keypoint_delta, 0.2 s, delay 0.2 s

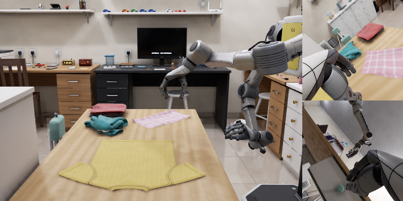R 403 550 1477, -97 24 0, -22 -88 -43, 2, tips 17 41 135, 25 60 136, 7 60 136, -11 60 131. L 104 298 1322, 0 100 0, 98 0 -18, 49, tips 13 -18 134, 25 -83 136, 6 -84 135, -11 -84 131. Base. Camera 1222, 0 24 97, 100 0 0

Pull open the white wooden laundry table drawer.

R454517498493470515497466498t499497500i500503500m500503500r500503500 L500500500504500499496500501t500500500i500500500m500500500r500501500 B500500500
